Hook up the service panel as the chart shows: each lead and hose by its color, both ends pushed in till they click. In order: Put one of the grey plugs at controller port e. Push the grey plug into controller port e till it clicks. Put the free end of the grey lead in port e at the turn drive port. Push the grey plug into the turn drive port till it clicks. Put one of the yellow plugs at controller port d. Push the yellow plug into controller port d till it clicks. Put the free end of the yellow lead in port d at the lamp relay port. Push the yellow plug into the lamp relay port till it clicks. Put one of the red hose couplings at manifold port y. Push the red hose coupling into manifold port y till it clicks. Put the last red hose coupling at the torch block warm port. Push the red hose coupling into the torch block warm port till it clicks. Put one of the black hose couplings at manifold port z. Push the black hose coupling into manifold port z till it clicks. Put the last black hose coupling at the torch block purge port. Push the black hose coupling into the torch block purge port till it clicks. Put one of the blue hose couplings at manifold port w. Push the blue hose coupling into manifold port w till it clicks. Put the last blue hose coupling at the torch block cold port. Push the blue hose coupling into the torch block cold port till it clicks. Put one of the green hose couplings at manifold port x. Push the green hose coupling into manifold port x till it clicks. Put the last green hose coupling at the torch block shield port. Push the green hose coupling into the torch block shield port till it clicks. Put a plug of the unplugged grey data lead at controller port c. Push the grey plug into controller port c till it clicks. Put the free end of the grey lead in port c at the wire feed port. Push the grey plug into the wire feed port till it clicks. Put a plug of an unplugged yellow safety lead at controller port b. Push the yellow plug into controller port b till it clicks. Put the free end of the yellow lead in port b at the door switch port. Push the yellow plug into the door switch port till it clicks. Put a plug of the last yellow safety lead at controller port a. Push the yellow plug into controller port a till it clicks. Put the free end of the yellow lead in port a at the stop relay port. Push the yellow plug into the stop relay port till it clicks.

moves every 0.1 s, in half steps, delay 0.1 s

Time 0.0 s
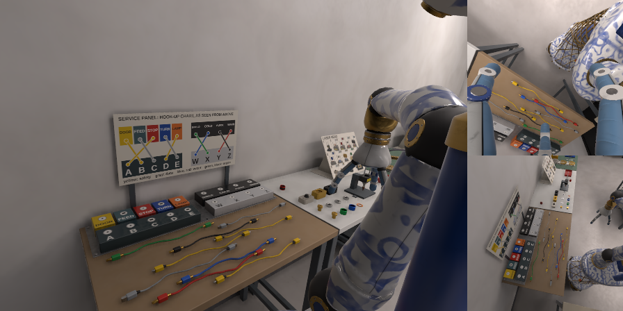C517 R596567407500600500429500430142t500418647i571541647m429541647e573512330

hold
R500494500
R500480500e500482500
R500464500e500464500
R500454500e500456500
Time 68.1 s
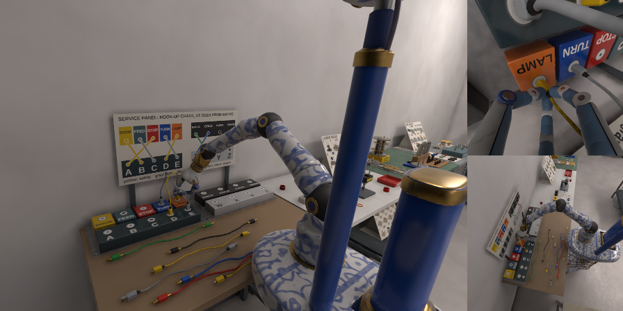C517 R444628516448585504415448506006t500492643i510511647m493509647e535535474

R508524503
R508524503
R506524502
R504524501
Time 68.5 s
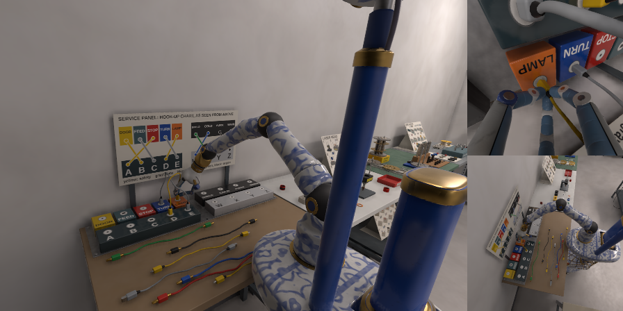C517 R445628516448585504415448506006t500492644i510511647m493509647e536535474

hold
hold
R503514499t500506497i482486488m517486488
R503506499t500498500i492492494m506492494
R503504502t500490502i504498498m494500498
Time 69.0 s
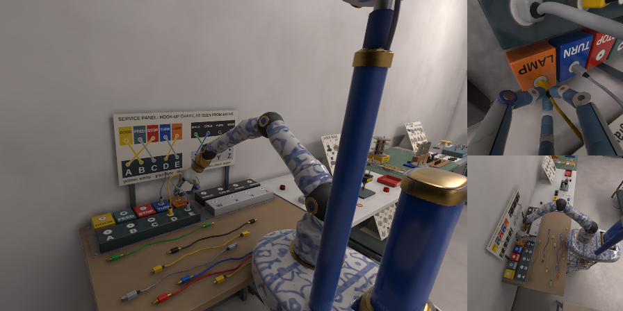C517 R445627516448586503415448506007t500492644i510511647m493509647e536534474

R503504502t500488503i508501500m489503500
R504502501t500489502i509501500m487503501
R503496499t500495501i509500500m492502501
R508484498i505500500
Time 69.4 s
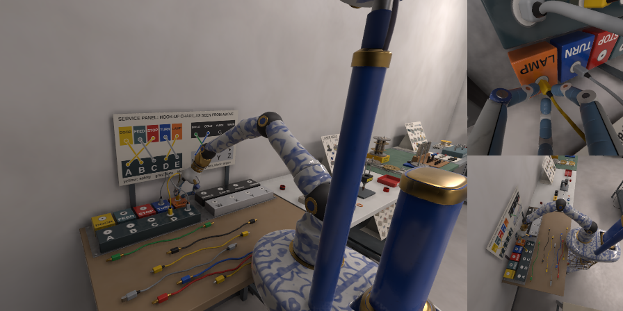C517 R446628516450586503414449506025t500479647i517511647m482511646e535534473

R517470499497502501500i501500500
R533446498i498500500m501500500
R544426498496504499500
R553412497494504498500
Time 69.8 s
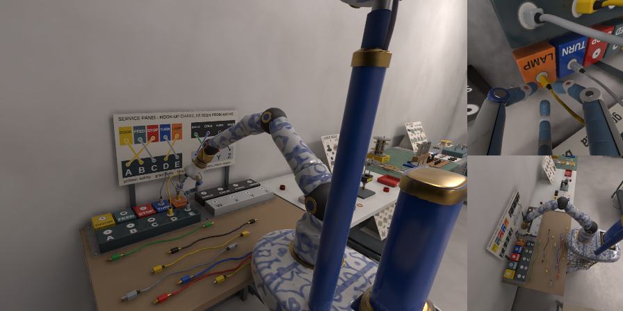C517 R451619515449586503414449508028t500478647i519511646m481511646e542526471

R555410496493504500500
R554414491490508501500
R550426478486512500500
R538452451477520499500
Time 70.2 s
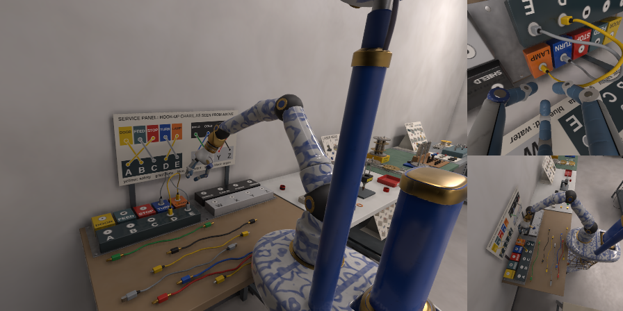C517 R463600513449586501415450516027t500478647i518511646m482511646e552514463

R524480425468530498500
R513506401457538496500
R507522385450544496500
R506530376447548493500
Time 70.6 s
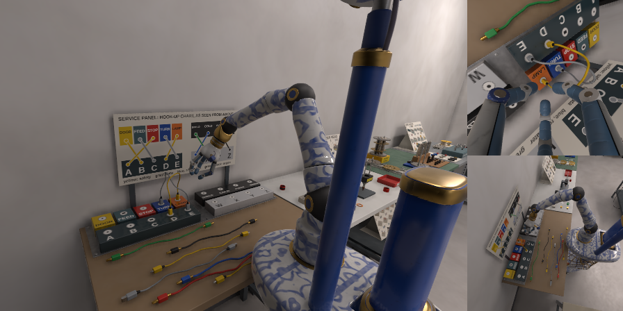C517 R467597495450586491422460548027t500478647i518511646m482511646e555506454

R507530375446548491500
R506530376448546487500
R506532376450544486500
R506534379450546486500
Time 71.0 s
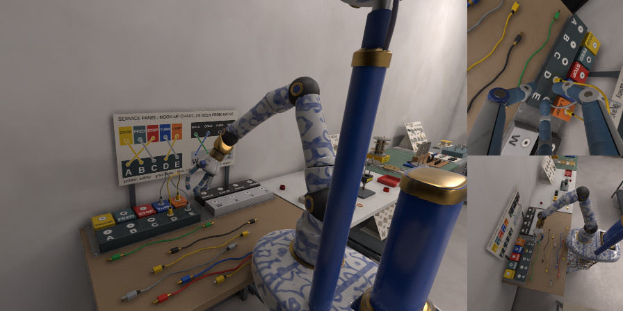C517 R468604468450583477445490583027t500478647i518511646m482511646e554503448

R506536379449546483500
R506540384448544480500
R506544384448544480500
R506544384450542478500
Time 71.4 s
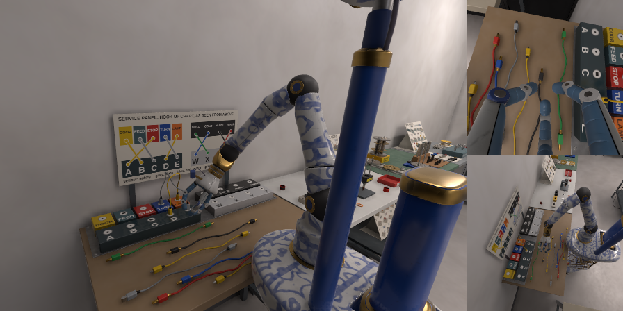C517 R469612441450578464478529593027t500478647i518511646m482511646e551503447

R507542385452542475500
R507544385451540472500
R506544386451540472500
R503544398455536474500
